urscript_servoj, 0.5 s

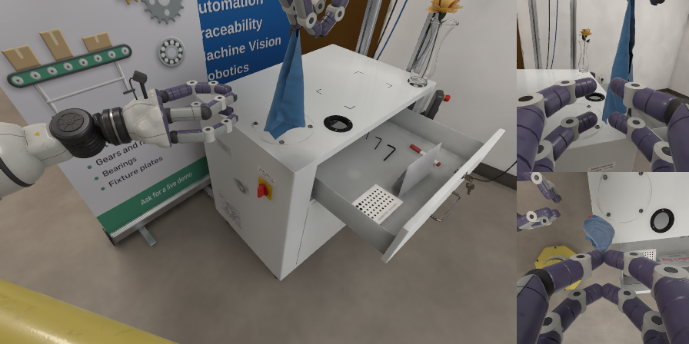R joints 126 -10 -106 39 -50 104 -92, 744 93 1228, 0 0 -100, 77 -63 0, 0, tips 30 -9 235, 29 14 235, -29 8 236, -29 -11 235. L joints 31 74 -39 124 -34 9 -158, 705 275 1025, 62 -79 -1, -79 -62 6, 18, tips 29 22 235, 29 -22 234, -29 -21 234, -29 22 234. Torso joints 530. Camera 149 23 1397, 67 20 -71, 29 -96 0
servoj([2.1977, -0.1805, -1.8542, 0.6786, -0.8782, 1.8164, -1.5979]) # right
rq_move(255) # right
set_thumb([0.030, -0.009, 0.235]) # right
set_index([0.029, 0.014, 0.235]) # right
set_middle([-0.029, 0.008, 0.236]) # right
set_ring([-0.029, -0.011, 0.235]) # right
servoj([0.5490, 1.2850, -0.6852, 2.1691, -0.5926, 0.1550, -2.7512]) # left
rq_move(232) # left
set_thumb([0.029, 0.022, 0.235]) # left
set_index([0.029, -0.022, 0.234]) # left
set_middle([-0.029, -0.021, 0.234]) # left
set_ring([-0.029, 0.022, 0.234]) # left
set_torso([0.530])

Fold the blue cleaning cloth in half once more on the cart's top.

servoj([2.1732, -0.1845, -1.8682, 0.6306, -0.9013, 1.8216, -1.6446]) # right
set_thumb([0.030, 0.008, 0.228]) # right
set_index([0.029, -0.010, 0.225]) # right
set_middle([-0.029, -0.014, 0.225]) # right
set_ring([-0.029, 0.011, 0.225]) # right
servoj([0.8033, 1.2160, -1.0968, 2.3604, -0.5281, -0.4375, -2.8246]) # left
rq_move(231) # left
set_middle([-0.029, -0.021, 0.235]) # left
set_ring([-0.029, 0.022, 0.235]) # left
